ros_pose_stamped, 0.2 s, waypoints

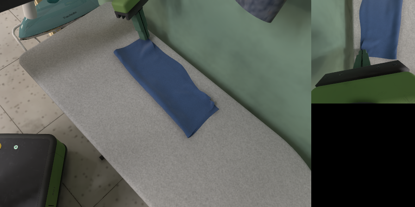R 413 -699 902, -18 -28 -94, -83 55 -1, 2. Camera -92 -706 1462, 43 -5 -90, 0 -100 5
pose: {position: {x: 0.4132, y: -0.6991, z: 0.9016}, orientation: {x: 0.467, y: -0.868, z: 0.084, w: 0.147}}
gripper: {position: 0.0017}

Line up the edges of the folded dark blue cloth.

pose: {position: {x: 0.4133, y: -0.6998, z: 0.9017}, orientation: {x: 0.468, y: -0.867, z: 0.088, w: 0.147}}
gripper: {position: 0.0217}
